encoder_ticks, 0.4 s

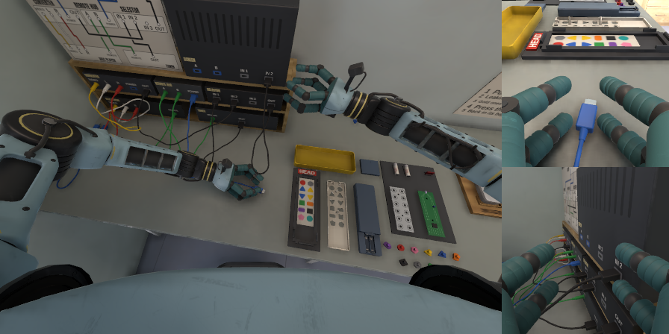R joints 49 62 -66 102 3 29 154, 544 -106 1081, 44 90 5, 90 -44 0, 49, tips 19 -33 131, 19 33 131, -19 33 131, -19 -33 131. L joints 76 28 -134 81 -154 -43 -57, 385 -16 830, -17 -93 -32, -98 17 0, 22, tips 19 19 131, 19 -19 131, -19 -19 131, -19 19 131. Torso joints 732. Base. Head 0 60. Camera 120 -1 1415, 49 0 -87, 0 -100 0
2602,2752,1296,3209,2084,2375,3805,49,19,-33,131,19,33,131,-19,33,131,-19,-33,131,2914,2361,522,2974,291,1553,1399,22,19,19,131,19,-19,131,-19,-19,131,-19,19,131,732,0,0,2048,2049,2734

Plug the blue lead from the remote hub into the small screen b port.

2602,2752,1296,3209,2084,2375,3805,49,19,-33,131,19,32,131,-19,32,131,-19,-32,131,2921,2330,508,2936,272,1510,1422,22,19,19,131,19,-19,131,-19,-20,131,-19,19,131,732,0,0,2048,2048,2734
